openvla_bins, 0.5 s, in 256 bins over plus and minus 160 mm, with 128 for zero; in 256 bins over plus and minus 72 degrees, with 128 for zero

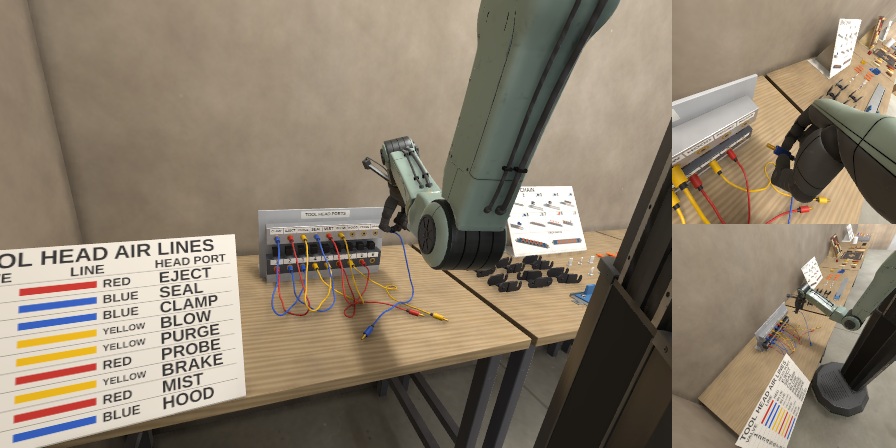R 160 27 894, -31 89 34, 75 1 66, 1, tips 23 41 129, 25 68 131, 8 54 76, -14 51 67. Base. Camera 491, 6 -94 -32

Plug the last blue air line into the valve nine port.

128 128 128 128 128 128 0 128 128 128 128 128 128 128 128 128 128 128 128 128 128 128
